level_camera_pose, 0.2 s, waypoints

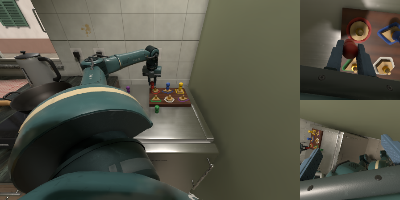R 255 -109 -213, 37 74 57, 44 40 -81, 110. L 15 369 650, 3 98 17, 99 -1 -13, 25. Base. Head 60 38. Camera 470, 0 62 79, 100 0 0
R564473197537574557544540419110 L504592412503598517599499487025 B500500500 E500500

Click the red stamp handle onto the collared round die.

L509592415503598518599499487000
